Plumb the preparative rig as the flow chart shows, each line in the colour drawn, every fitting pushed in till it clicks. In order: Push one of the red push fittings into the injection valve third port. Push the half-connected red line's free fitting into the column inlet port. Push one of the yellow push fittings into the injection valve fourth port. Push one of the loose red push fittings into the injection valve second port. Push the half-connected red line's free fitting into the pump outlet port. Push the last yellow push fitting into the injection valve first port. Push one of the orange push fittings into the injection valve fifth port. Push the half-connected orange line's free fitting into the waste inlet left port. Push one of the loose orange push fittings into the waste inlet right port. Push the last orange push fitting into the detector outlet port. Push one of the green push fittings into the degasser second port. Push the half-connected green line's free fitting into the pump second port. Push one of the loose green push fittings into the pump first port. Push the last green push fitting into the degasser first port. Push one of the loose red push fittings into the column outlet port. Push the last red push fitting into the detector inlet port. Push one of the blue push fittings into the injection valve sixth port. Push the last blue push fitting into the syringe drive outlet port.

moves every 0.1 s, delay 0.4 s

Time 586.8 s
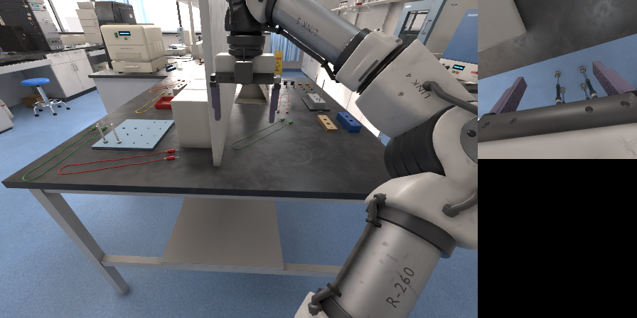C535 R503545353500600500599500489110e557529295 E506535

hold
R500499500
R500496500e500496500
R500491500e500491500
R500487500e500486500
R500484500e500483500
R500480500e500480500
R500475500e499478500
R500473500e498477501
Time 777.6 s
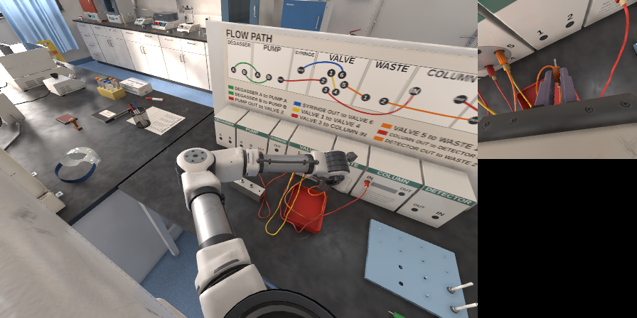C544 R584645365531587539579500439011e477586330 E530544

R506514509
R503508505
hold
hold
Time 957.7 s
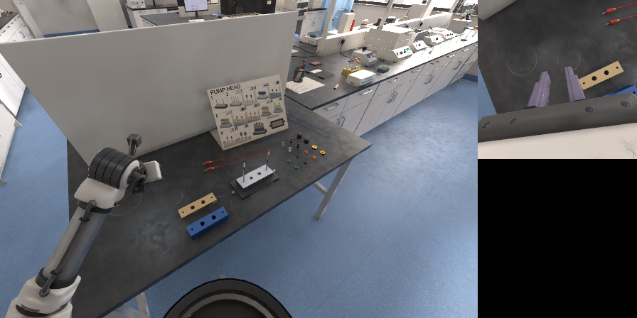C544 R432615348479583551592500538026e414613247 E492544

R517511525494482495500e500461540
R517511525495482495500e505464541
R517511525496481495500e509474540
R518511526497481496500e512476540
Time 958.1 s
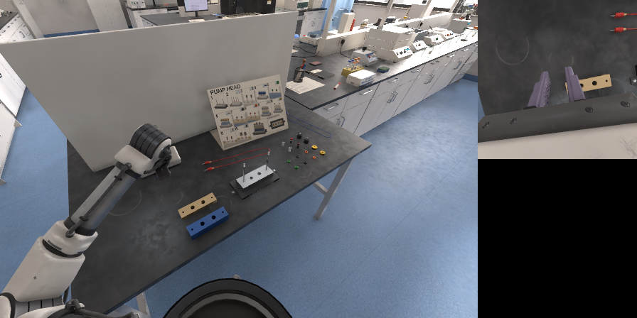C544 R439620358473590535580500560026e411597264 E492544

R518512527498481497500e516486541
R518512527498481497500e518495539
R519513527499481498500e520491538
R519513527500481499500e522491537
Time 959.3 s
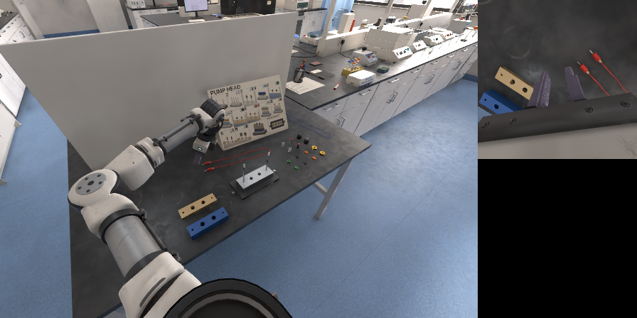C544 R460636391465594503510500599026e434584312 E492544

R512524518499482506500
R511525516499482506500
R509523513499484506500
R506520510499488505500
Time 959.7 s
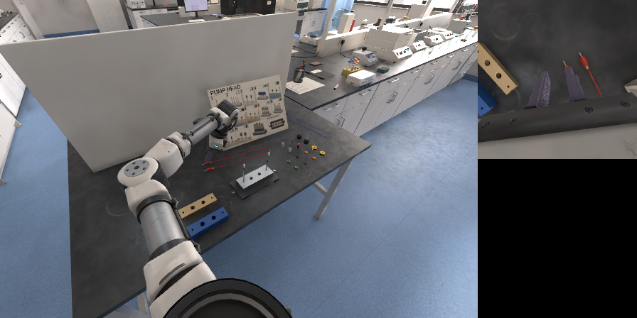C544 R467643400459591493483500599026e450588324 E492544

R503512506499493503500
hold
hold
hold
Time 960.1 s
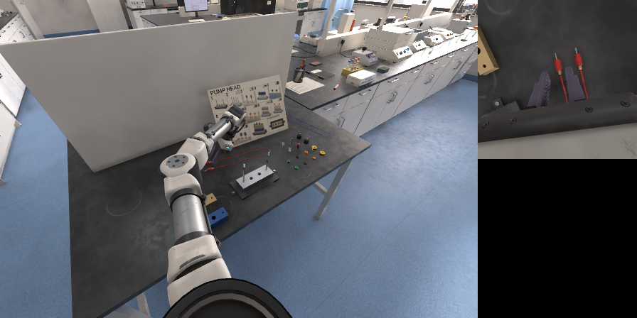C544 R471653406455587480461500592026e468592332 E492544

hold
R497508497501501500500e490501496
R494516494501502500500e486505495
R491520493500502500500
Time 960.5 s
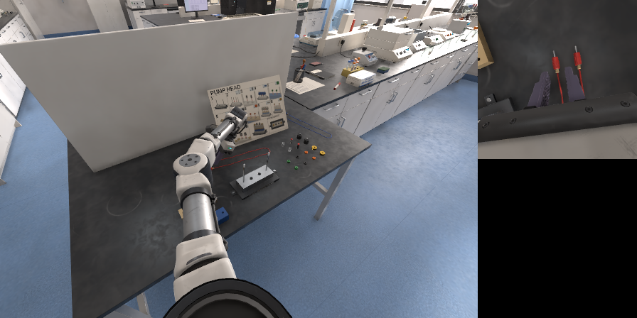C544 R471654406454586479459500591026e471593333 E492544

R491519495
R492516496
R495512497
hold
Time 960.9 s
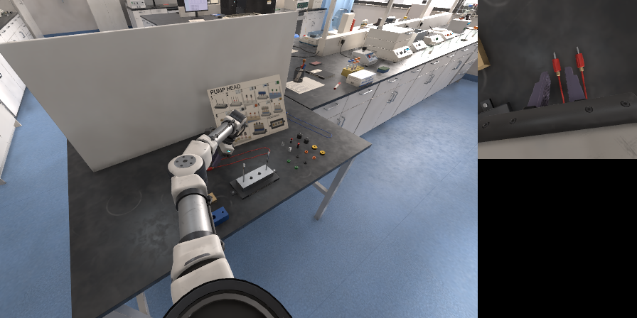C544 R469658405454586481461499592026e467594332 E492544

R499502499
hold
hold
hold
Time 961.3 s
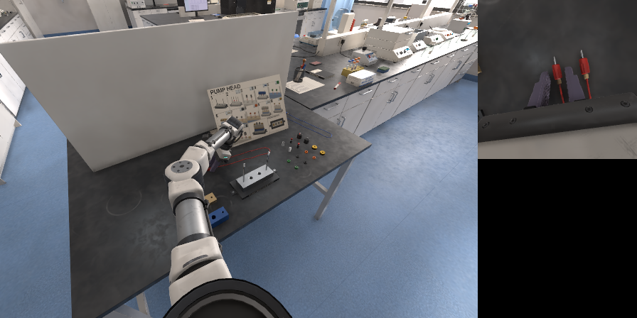C544 R466663403454586481461500592026e465597330 E492544

hold
R500500500500500500474
hold
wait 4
R500496500
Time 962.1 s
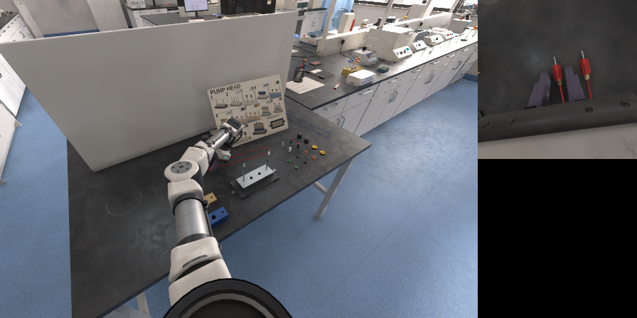C544 R466663403454586481461500592021e465597330 E492544

R500490500
R500482501
R500475500
R500473500
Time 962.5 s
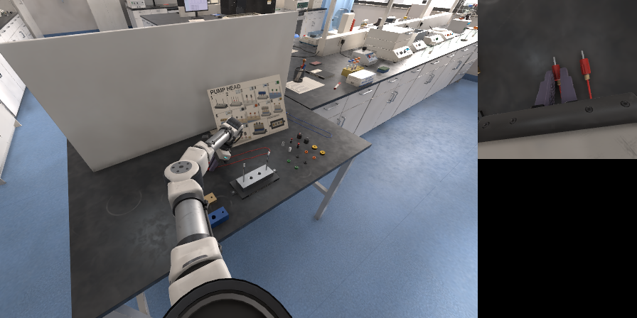C544 R466663403454586481461500592011e465596330 E492544

R500476500e495484499
R500483500e497489499
R500491500e499495500
Re500499500
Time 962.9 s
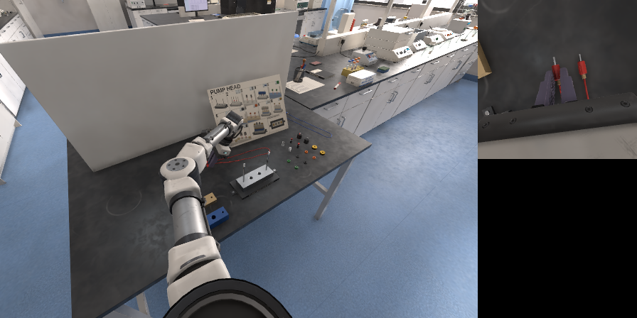C544 R466654403454587481461499592011e463593330 E492544

hold
hold
hold
R500486500499505501500
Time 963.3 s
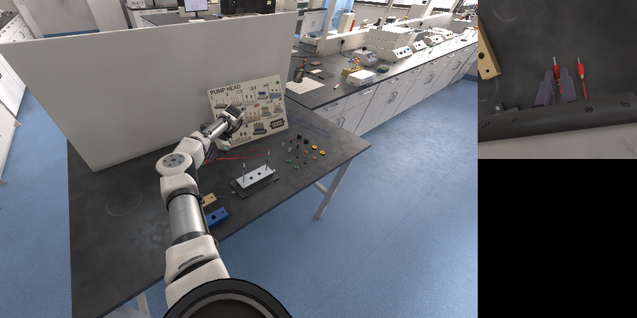C544 R466650403454587481461500592011e462590330 E492544

R500471500499511503500
R500457500499515504500e488466497
R500451500499517505500e489450495
R500447500499518506500e493440494
R499447499499519506500e492449491
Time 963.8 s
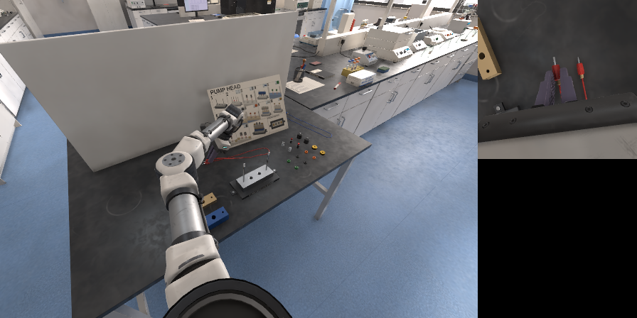C544 R466646403452586482466500594011e460587330 E492544

R500447499499519506500e491458488
R500448500499519506500e491466487
R500448500500519506500e491467486
R499448500501519506500e490467483
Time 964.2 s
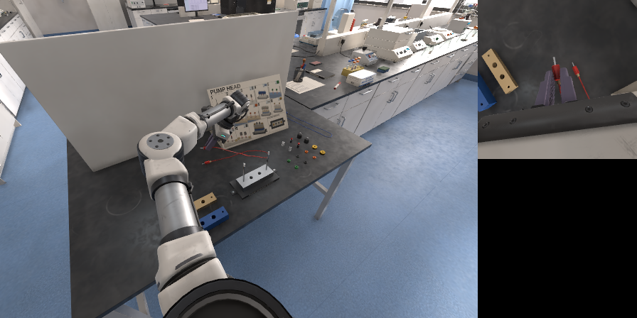C544 R466626403442582495490499599011e456566327 E492544

R499447499501519506500e488472482
R499447499502519506500
R499448499502518506500
R500448500503519506500
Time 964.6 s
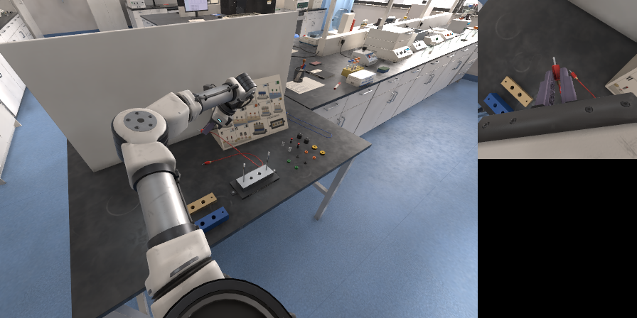C544 R466605403437577511517500598011e452552321 E492544

R500448500503519505500e486484480
R500447500503519505500e483495482
R499448500503519505500e482501485
R499448500504519505500e483502485
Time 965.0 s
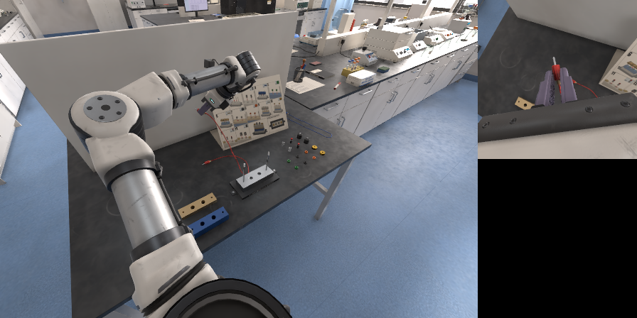C544 R466583403436570531543500590011e447542313 E492544

R499448500505519505500e484504487
R499447500505519504500e486502487
R500447500505519504500e487503488
R499447500506519503500e489505491
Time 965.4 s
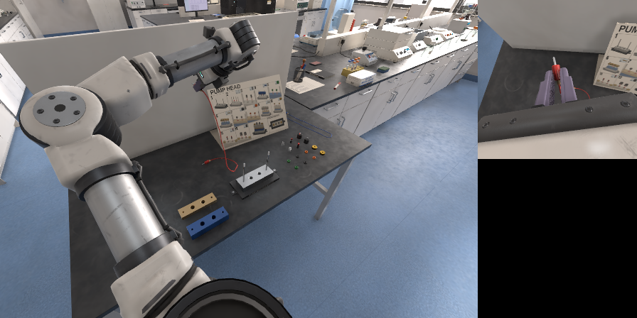C544 R466562403443564551566500575011e440540306 E492544

R499448500506519503500
R499447500506519503500e493504495
R500447500506519503500e497506500
R500448500506519502500e499503501
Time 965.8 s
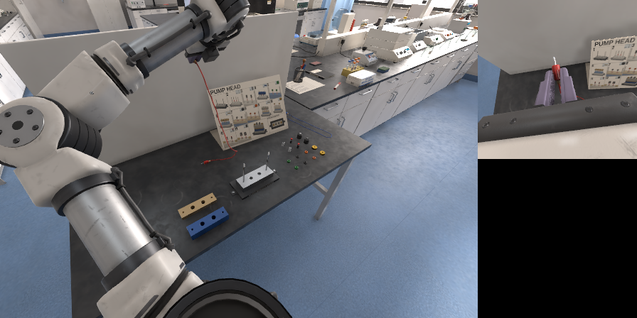C544 R466540403456557569584500554011e435542301 E492544

R500448501506519501500e501497498
R500447501507519501500e502493498
R500448500507519501500e505492501
R500448500507519500500e508490503
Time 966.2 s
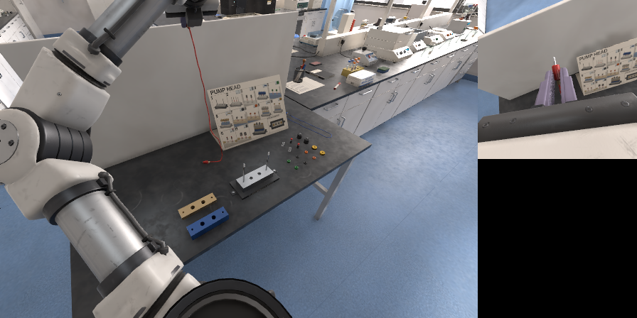C544 R466518402474550583595500530011e433543300 E492544

R500448500506519500500e513487505
R501447499507519500500e518483507
R505447495507519499500e521480506
R509450489507519498500e521479504
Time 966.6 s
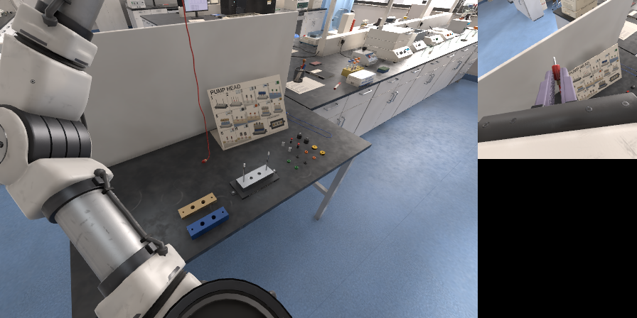C544 R466497402497542591600500503011e435540300 E492544

R516457479506519498500e516483500
R523467470506519498500
R528478464506519498500
R530487461506519497500
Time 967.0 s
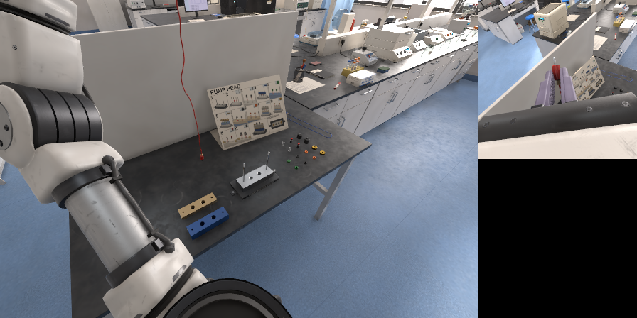C544 R467475401523534591597500476011e444531302 E492544

R531492460505519496500
R531493459504519496500e493513505
R532493459504520496500e496511506
R532493459504520496500e499511508
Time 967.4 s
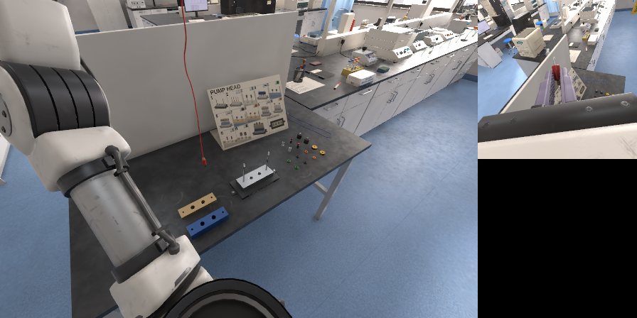C544 R476463389548525584587500451011e444531303 E492544

R533493459504520496500e503511511
R533494459503520495500e506511513
R533494459503520495500e508511514
R533494459503520495500e510510515
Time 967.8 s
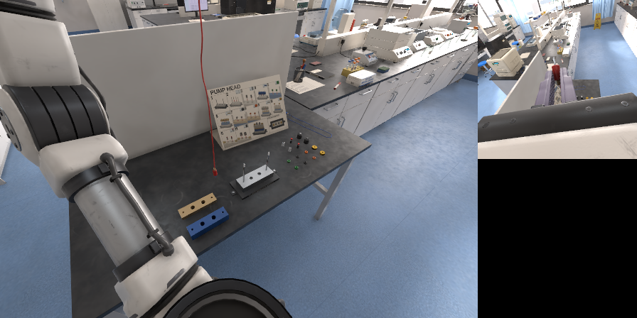C544 R489459372570517570571500429011e442536305 E492544

R533493459502520495500
R533493459502519494500
R530493462502518494500
R527494466501516495500
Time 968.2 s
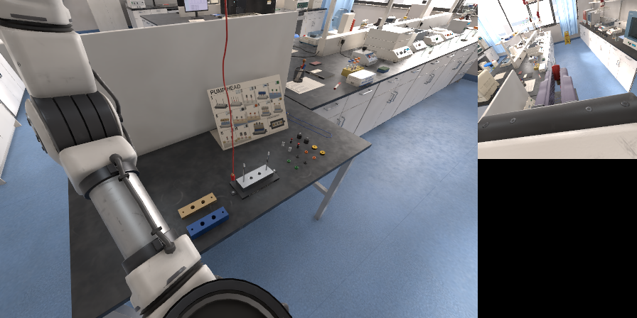C544 R502456355587508549549500413011e445540310 E492544

R521495474501513496500
R515497481500509497500
R508498490500505499500
hold
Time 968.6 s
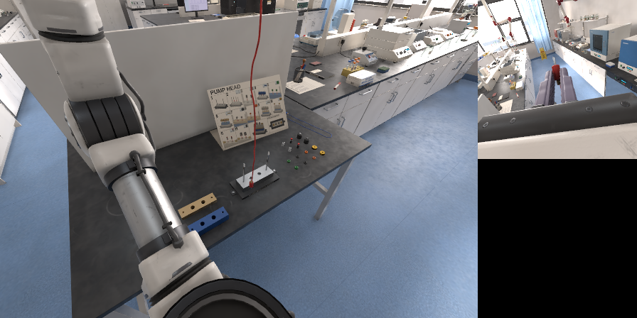C544 R515454339597500525525500403011e451544317 E492544

hold
R500501500
hold
R500500500
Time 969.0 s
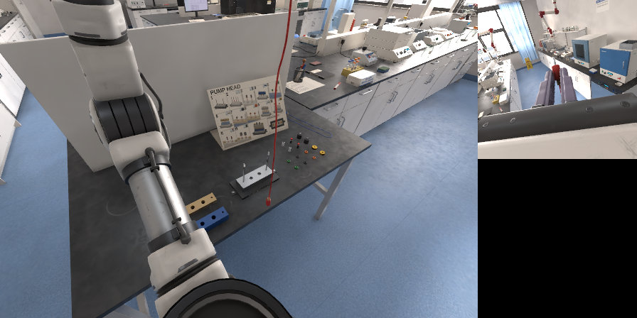C544 R521452332599497514514500401011e454544319 E492544

hold
hold
B499501499
B497502494
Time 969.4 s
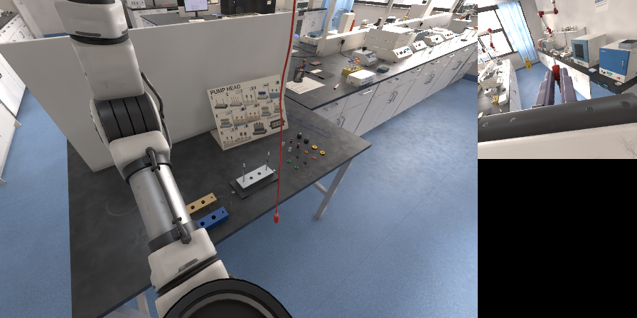C544 R521453332599497514514500401011e454544319 E492544

B495503487
B492505480
B488507473
B485509466
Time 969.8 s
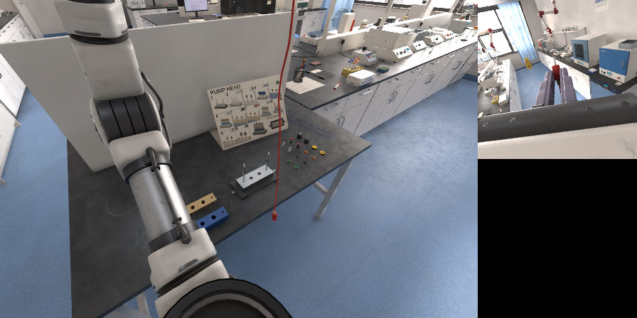C544 R521452332599497514514500401011e455544319 E492544

B483511459
B480513453
B478515448
B475516442
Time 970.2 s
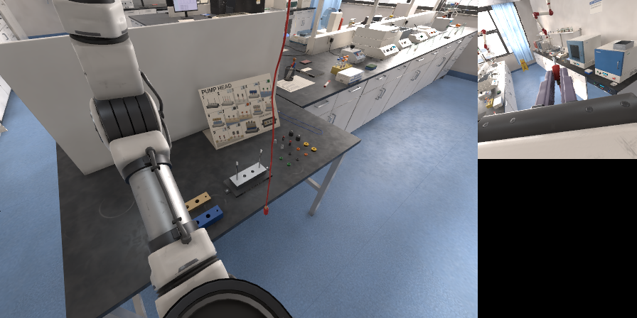C544 R521452333599497514514500401011e456544319 E492544

B474517437
B472519432
B470521428
B468522424
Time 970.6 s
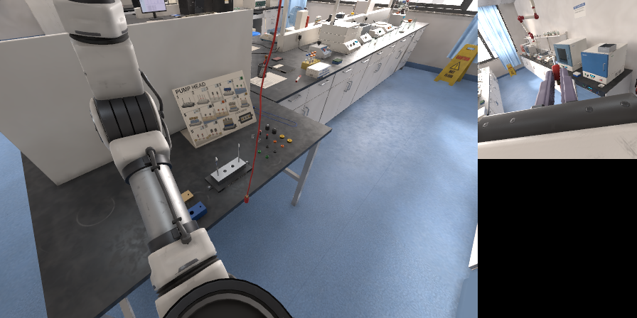C544 R521452333599497514514500401011e454544319 E492544

B467522420
B466523418
B465524416
B465525414
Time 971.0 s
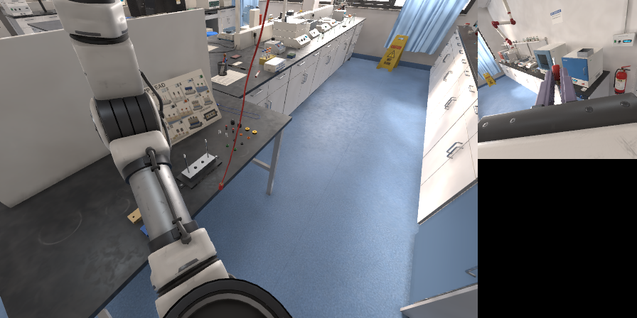C544 R521452333599497514514500401011e457544318 E492544

B464525413
B464525412
B464525413
B465525414
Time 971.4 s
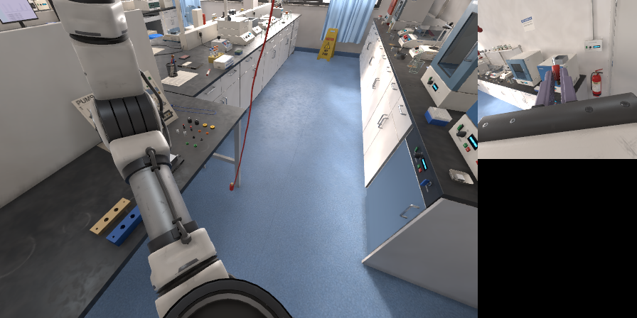C544 R521452332599497514514500401011e457544319 E492544

B465524415
B465524417
B466523419
B468522422
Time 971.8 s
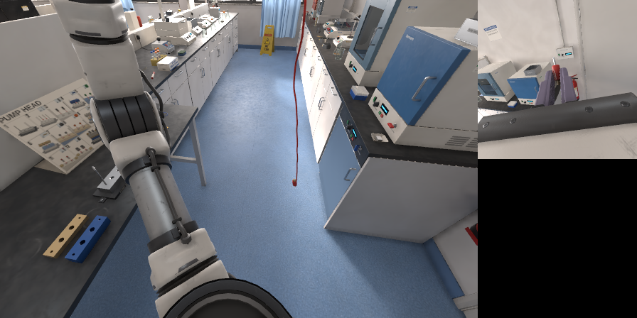C544 R521452332599497514514500401011e457544319 E492544

B470521426
B471520430
B473518435
B475516439
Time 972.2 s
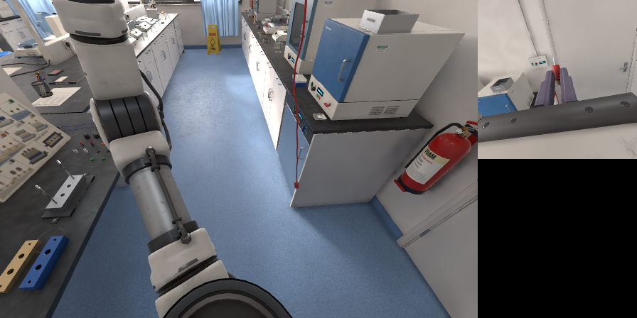C544 R521452332599497514514500401011e457544319 E492544

B477515445
B479514450
B481512457
B484510463
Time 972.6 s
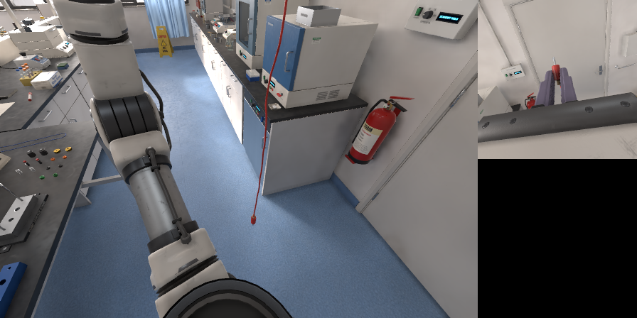C544 R521452332599497514514500401011e457544319 E492544

B487508470
B490506477
B493504484
B496502491
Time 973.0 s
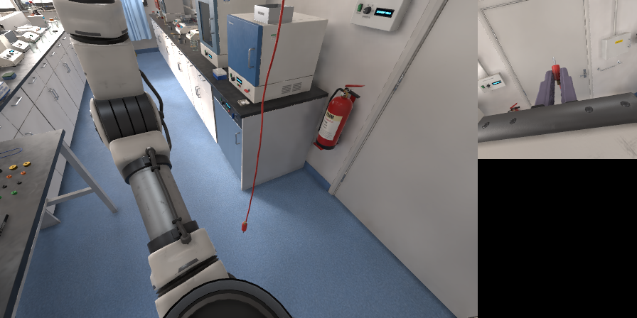C544 R521452332599497514514500401011e456544319 E492544

B497501494
B493500491
B485500481
B475500468
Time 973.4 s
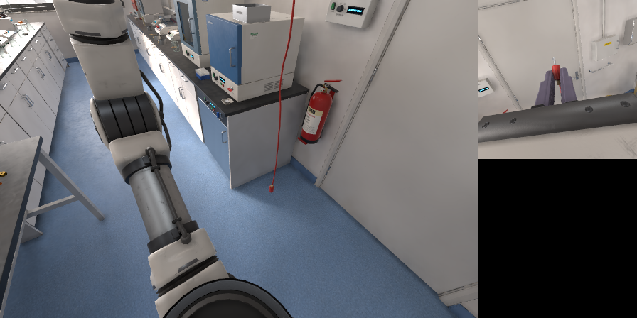C544 R521452332599497514514500401011e455544319 E492544

B465501457
B457502447
B451503439
B446504431
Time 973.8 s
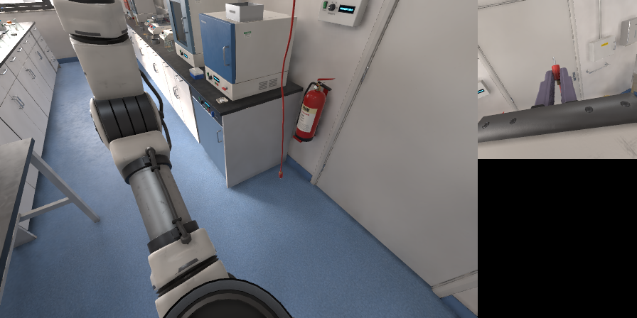C544 R521453333599497514514500401011e457544318 E492544

B441504426
B438504422
B436505420
B436505419
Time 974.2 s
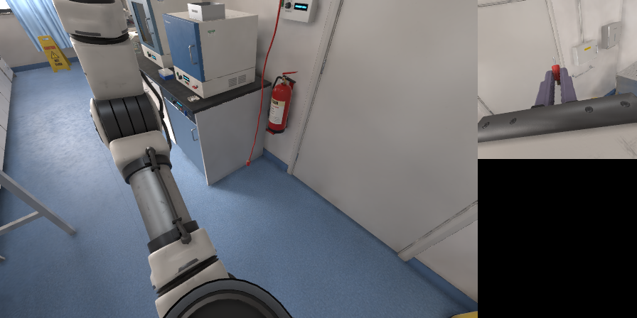C544 R521452332599497514514500401011e458544317 E492544

B436505420
B439504422
B442504427
B448504433
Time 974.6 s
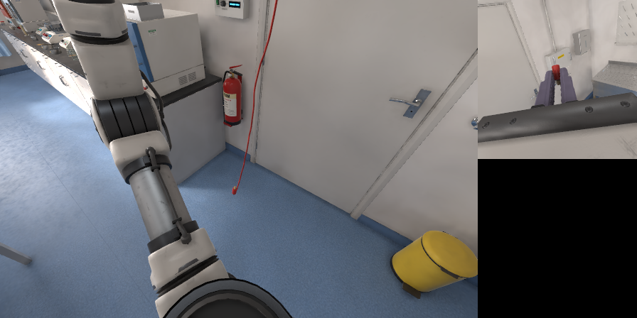C544 R521452332599497514514500401011e458544317 E492544

B453503441
B461502450
B468501460
B477500471
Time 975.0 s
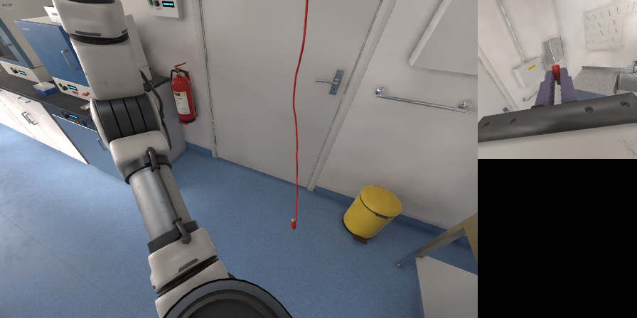C544 R521452332599497514514500401011e457544318 E492544

B486500482
hold
B496501498
B491502498
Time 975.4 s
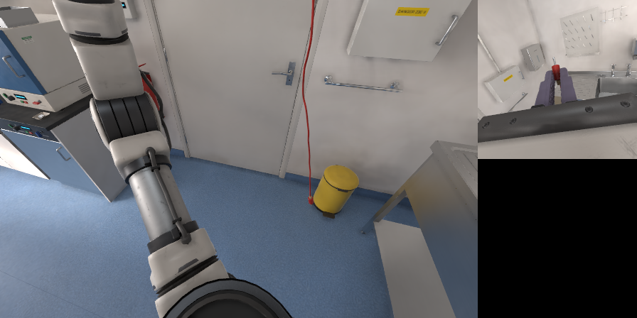C544 R521452332599497514514500401011e455544319 E492544

B484503496
B477504494
B471506492
B465507490
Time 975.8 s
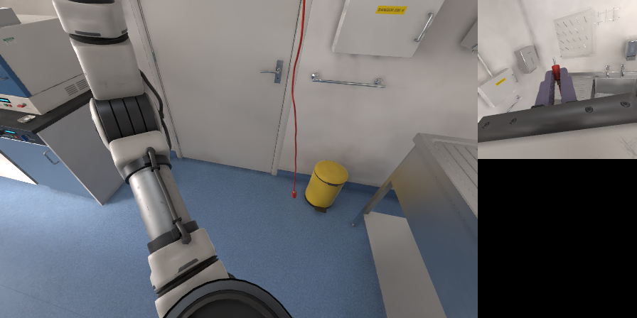C544 R521453333599497514514500401011e455544318 E492544

B460509488
B455510487
B451511485
B446511484
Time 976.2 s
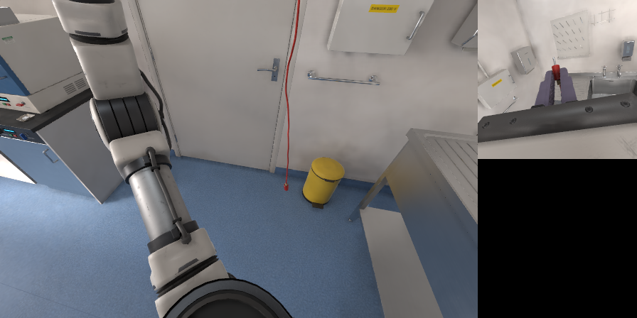C544 R521453333599497514514500401011e455544317 E492544

B442512483
B437514482
B434515481
B431515480
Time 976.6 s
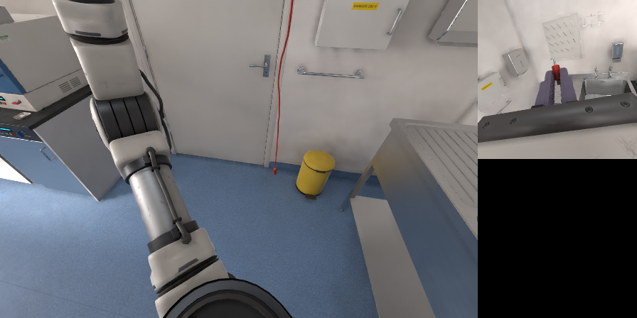C544 R521452332599497514514500401011e455544316 E492544

B429516480
B427516479
B425517478
B424517478
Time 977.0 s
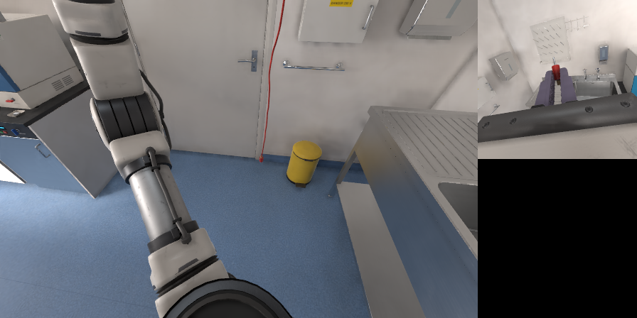C544 R521452332599497514514500401011e455544316 E492544

B423517478
B424517478
B424517478
B425517478
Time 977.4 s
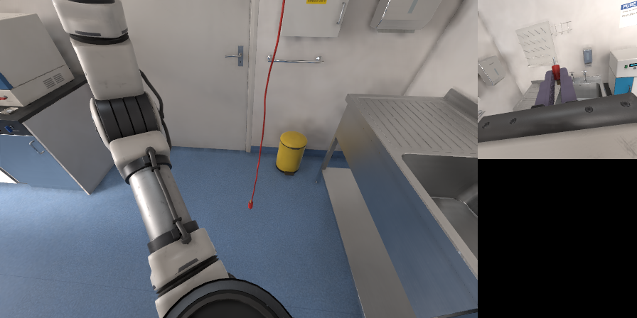C544 R521452332599497514514500401011e455544315 E492544

B427516479
B429516479
B432515480
B434514481
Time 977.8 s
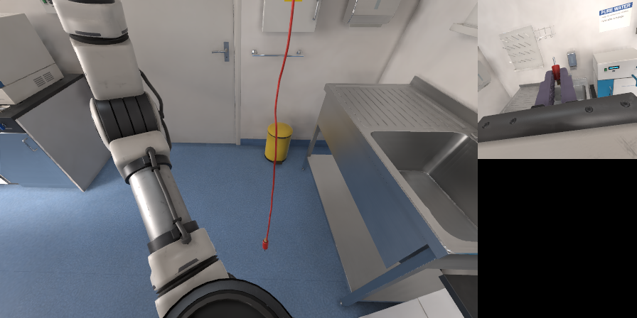C544 R521452332599497514514500401011e455544316 E492544

B438513482
B441513483
B446512484
B451511486
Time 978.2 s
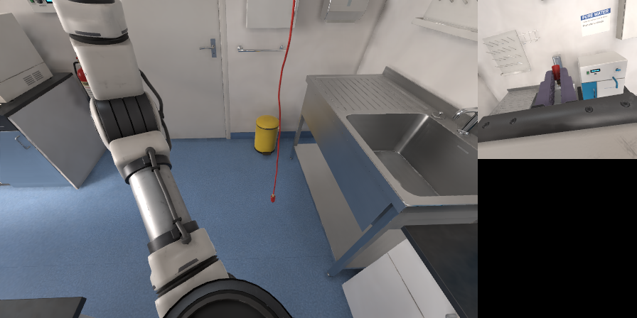C544 R521452332599497514514500401011e455544316 E492544

B456509487
B461508489
B466507490
B472506492
